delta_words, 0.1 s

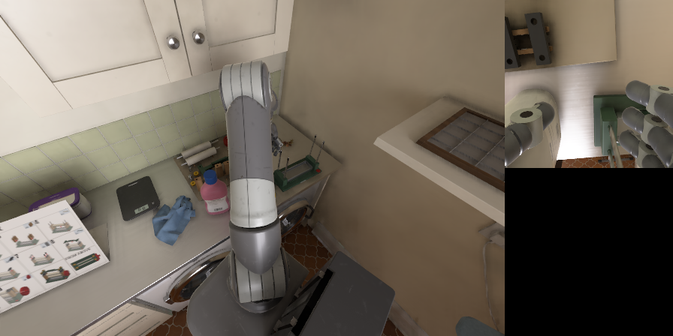R 62 706 714, 3 100 -2, 90 -2 44, 71, tips 0 -49 175, 30 46 178, 0 46 178, -30 46 178. Base. Head -49 49. Camera 860, 0 76 65, 100 0 0

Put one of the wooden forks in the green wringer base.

R left 42 up 5 near 4 ccw 19 tipleft 1 open 1t500500500i500501500m500501500r500501500 B500500500 E501500
